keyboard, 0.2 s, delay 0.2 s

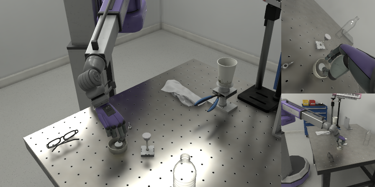R -125 748 863, 0 100 0, 67 0 -74, 25, tips 16 29 121, 24 70 123, 6 69 122, -9 31 77, -18 32 69. Camera 805, -3 55 84, 100 5 0

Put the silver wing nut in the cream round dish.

> d5 r4 w13 q8 z2 thumb 0 3 0
